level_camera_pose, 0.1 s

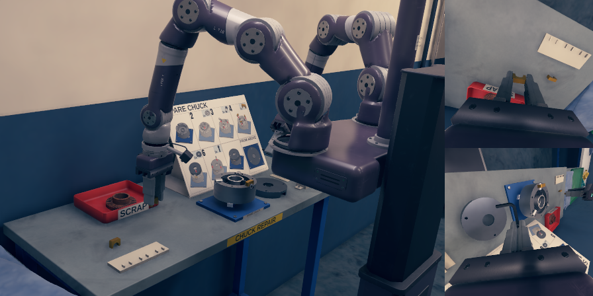R 193 473 1482, -47 71 -53, -48 -71 -53, 5. L -144 514 1144, -1 100 0, -51 0 -86, 27. Base. Camera 616, 2 30 95, 100 -7 0
R548618620453571447452429447005 L464629536499600500449500414027 B500500500

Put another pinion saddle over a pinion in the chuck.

R548618620453571447453429447000 L469622541500600500457500410021
